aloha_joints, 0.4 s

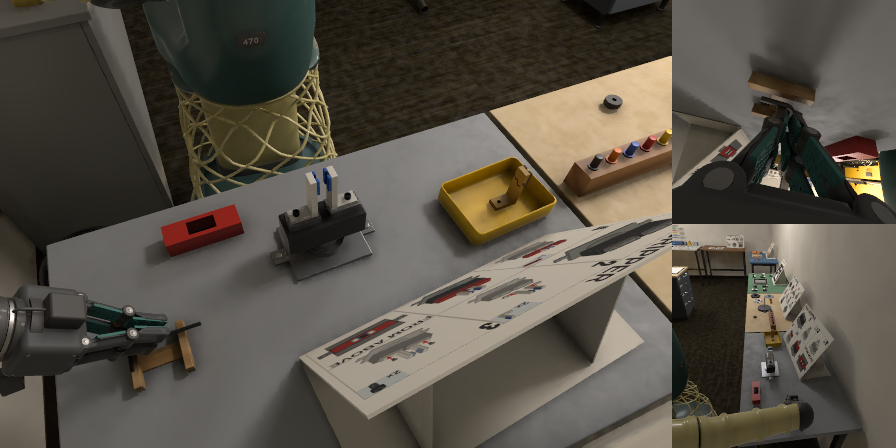R joints 131 44 32 92 -11 -59 87, 783 -247 46, -6 69 -73, -100 -9 0, 5. Torso joints 464. Camera 1069 -88 601, -55 17 -81, 30 96 0
[2.288, 0.775, 0.563, 1.597, -0.196, -1.025, 1.522, 0.04, 0.464]

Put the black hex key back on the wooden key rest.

[2.282, 0.774, 0.562, 1.597, -0.195, -1.021, 1.518, 0.00, 0.464]
